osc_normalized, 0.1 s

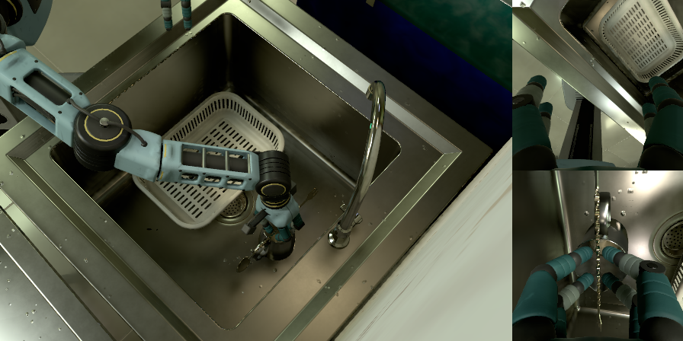R 603 -460 117, 12 -11 -99, -70 70 -16, 10, tips 19 -13 131, 19 13 131, -19 13 131, -19 -13 131. L 404 -80 402, 0 0 -100, 0 -100 0, 112, tips 19 66 131, 19 -66 131, -19 -66 131, -19 66 131. Camera 516 -862 1263, 3 42 -91, 100 -3 2

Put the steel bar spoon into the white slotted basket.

[0.003, 0.003, 0.014, 0.000, 0.000, 0.000, 0.82, 0.000, 0.000, 0.000, 0.000, 0.000, 0.000, 0.000, 0.000, 0.000, 0.000, 0.000, 0.000, 0.000, 0.000, 0.000, 0.000, 0.000, 0.000, -1.00, 0.000, 0.000, 0.000, 0.000, 0.000, 0.000, 0.000, 0.000, 0.000, 0.000, 0.000, 0.000]
